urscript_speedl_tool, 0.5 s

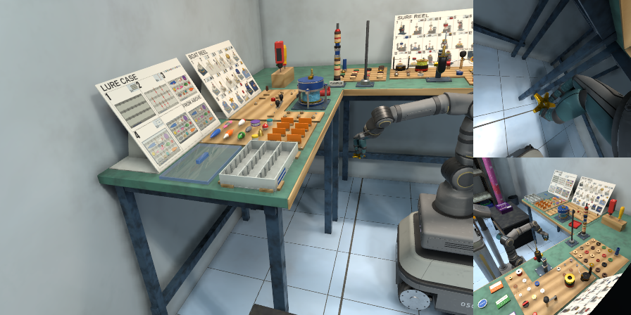R 441 617 1257, 0 100 0, -26 0 97, 9, tips 14 24 104, 13 53 106, 6 37 53. Base. Camera 1223, -5 42 91, 99 11 0

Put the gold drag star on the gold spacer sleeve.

speedl(in_tool([-0.002, 0.000, -0.101, 0.00, 0.00, 0.00]), a=5)
rq_move(254)
set_thumb([0.000, 0.000, 0.000])
set_index([0.000, 0.000, 0.000])
set_middle([0.000, 0.000, 0.000])
set_base([0.000, 0.000, 0.000])
